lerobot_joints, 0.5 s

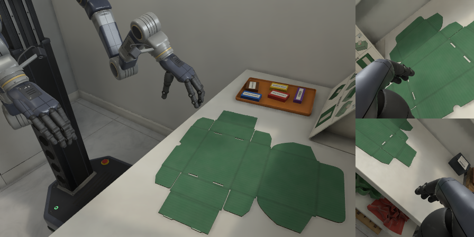R joints 5 4 19 141 14 -110 -16, 340 -260 180, 0 0 -100, 100 0 0, 96, tips 15 -12 123, 21 106 124, 4 106 125, -13 107 122, -28 104 102. L joints -20 36 -5 91 -12 -93 21, 550 38 167, 0 0 -100, -100 0 0, 96, tips 15 12 123, 21 -106 124, 4 -106 125, -13 -107 122, -28 -104 102. Torso joints 573. Base. Camera 879 -552 565, -41 71 -57, 88 48 -4
{"right_j1.pos": 5.0, "right_j2.pos": 4.0, "right_j3.pos": 19.4, "right_j4.pos": 140.7, "right_j5.pos": 14.1, "right_j6.pos": -109.5, "right_j7.pos": -15.7, "right_grip.pos": 100, "right_thumb_x.pos": 14.9, "right_thumb_y.pos": -11.9, "right_thumb_z.pos": 123.1, "right_index_x.pos": 21.1, "right_index_y.pos": 105.6, "right_index_z.pos": 124.2, "right_middle_x.pos": 3.9, "right_middle_y.pos": 106.2, "right_middle_z.pos": 125.3, "right_ring_x.pos": -12.6, "right_ring_y.pos": 106.7, "right_ring_z.pos": 121.6, "right_little_x.pos": -28.2, "right_little_y.pos": 104.3, "right_little_z.pos": 102.2, "left_j1.pos": -20.0, "left_j2.pos": 36.1, "left_j3.pos": -5.4, "left_j4.pos": 90.9, "left_j5.pos": -11.8, "left_j6.pos": -92.8, "left_j7.pos": 21.1, "left_grip.pos": 100, "left_thumb_x.pos": 15.0, "left_thumb_y.pos": 12.0, "left_thumb_z.pos": 123.1, "left_index_x.pos": 21.1, "left_index_y.pos": -105.7, "left_index_z.pos": 124.2, "left_middle_x.pos": 4.0, "left_middle_y.pos": -106.2, "left_middle_z.pos": 125.3, "left_ring_x.pos": -12.6, "left_ring_y.pos": -106.9, "left_ring_z.pos": 121.5, "left_little_x.pos": -28.2, "left_little_y.pos": -104.4, "left_little_z.pos": 102.2, "t1.pos": 573.0, "forward.pos": 0.0, "left.pos": 0.0, "turn_left.pos": 0.0}

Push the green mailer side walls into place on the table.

{"right_j1.pos": 6.0, "right_j2.pos": 7.2, "right_j3.pos": 18.8, "right_j4.pos": 141.1, "right_j5.pos": 13.7, "right_j6.pos": -113.1, "right_j7.pos": -15.9, "right_grip.pos": 100, "right_thumb_x.pos": 14.9, "right_thumb_y.pos": -11.9, "right_thumb_z.pos": 123.1, "right_index_x.pos": 21.1, "right_index_y.pos": 105.6, "right_index_z.pos": 124.3, "right_middle_x.pos": 3.9, "right_middle_y.pos": 106.2, "right_middle_z.pos": 125.3, "right_ring_x.pos": -12.6, "right_ring_y.pos": 106.7, "right_ring_z.pos": 121.6, "right_little_x.pos": -28.2, "right_little_y.pos": 104.3, "right_little_z.pos": 102.2, "left_j1.pos": -19.9, "left_j2.pos": 37.3, "left_j3.pos": -5.5, "left_j4.pos": 91.2, "left_j5.pos": -11.6, "left_j6.pos": -94.3, "left_j7.pos": 20.8, "left_grip.pos": 100, "left_thumb_x.pos": 15.0, "left_thumb_y.pos": 12.0, "left_thumb_z.pos": 123.1, "left_index_x.pos": 21.1, "left_index_y.pos": -105.7, "left_index_z.pos": 124.2, "left_middle_x.pos": 4.0, "left_middle_y.pos": -106.2, "left_middle_z.pos": 125.3, "left_ring_x.pos": -12.6, "left_ring_y.pos": -106.9, "left_ring_z.pos": 121.5, "left_little_x.pos": -28.2, "left_little_y.pos": -104.4, "left_little_z.pos": 102.2, "t1.pos": 528.7, "forward.pos": 0.0, "left.pos": 0.0, "turn_left.pos": 0.0}
